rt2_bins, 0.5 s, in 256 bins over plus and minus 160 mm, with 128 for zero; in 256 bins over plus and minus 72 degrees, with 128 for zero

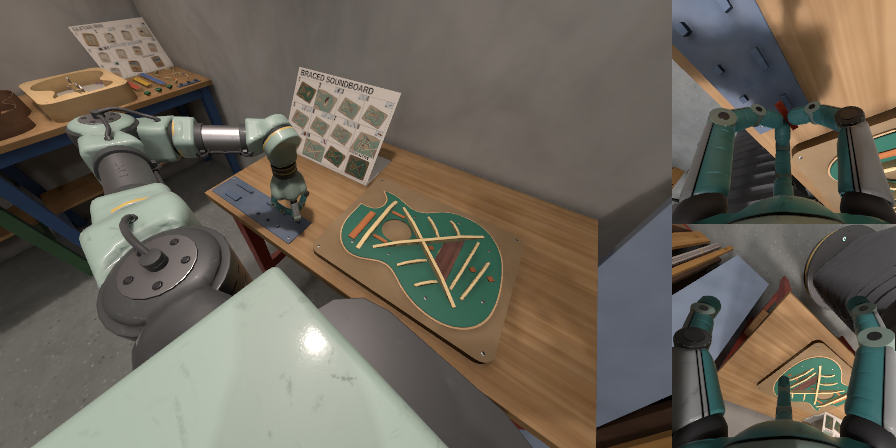R 332 -299 219, 0 0 -100, -35 94 0, 142, tips 0 -82 147, 71 41 147, -71 41 147. L 306 457 45, 0 0 -100, 99 14 0, 5, tips 0 13 134, 8 -6 132, -7 -6 132. Base. Head 45 50. Camera 78 55 529, 45 46 -77, 71 -71 0

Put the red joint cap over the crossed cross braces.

0 128 128 128 128 128 128 0 128 128 128 128 128 128 128 128 128 143 103 155 129 126 120 255 128 128 128 128 128 128 128 128 128 128 128 128 128 128
